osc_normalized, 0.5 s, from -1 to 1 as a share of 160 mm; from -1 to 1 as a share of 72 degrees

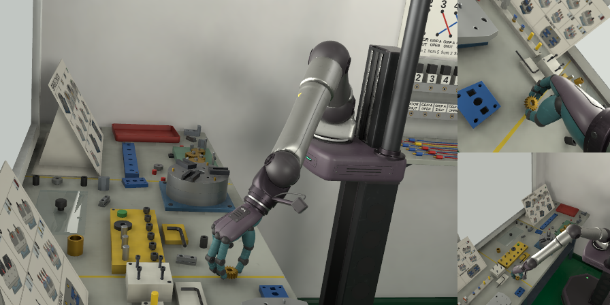R 493 550 26, 0 0 -100, 94 34 0, 28, tips 15 26 124, 23 69 125, 6 69 125, -10 42 56, -22 42 51. Base. Camera 830 1627 631, -26 -92 -30, -97 23 11

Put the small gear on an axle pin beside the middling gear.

[0.000, 0.003, 0.042, 0.000, 0.000, 0.000, 0.74, 0.002, 0.031, -0.009, -0.001, -0.010, -0.002, 0.000, -0.009, -0.005, 0.000, 0.000, 0.000, 0.000, 0.000, 0.000, 0.000, 0.000, 0.000]
